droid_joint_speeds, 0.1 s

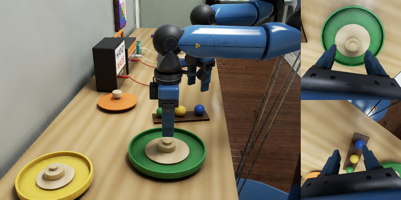R joints -43 -1 95 0 -95 1, 340 21 110, 0 -1 -100, -66 75 -1, 56. L joints 11 -2 95 0 -93 -3, 419 279 102, 0 0 -100, -13 99 0, 72. Torso joints 845. Base. Camera 359 928 495, 14 -89 -44, -99 -15 -1

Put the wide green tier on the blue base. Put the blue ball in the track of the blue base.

[-0.23, 0.12, -0.38, 0.00, 0.27, 0.06, 0.40, -0.01, -0.01, 0.00, 0.00, 0.01, 0.01, 0.23, 0.000, 0.000, 0.000, 0.00]
